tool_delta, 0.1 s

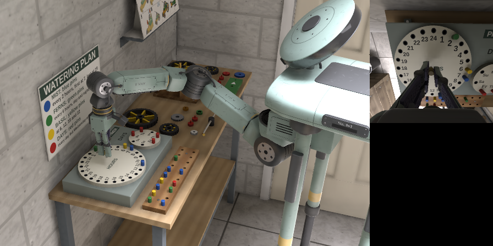R -250 925 1385, 1 100 -1, 31 0 95, 10. Base. Camera 1045, 1 51 86, 100 -2 0

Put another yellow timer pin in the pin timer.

R546471502500502500490 B500500500
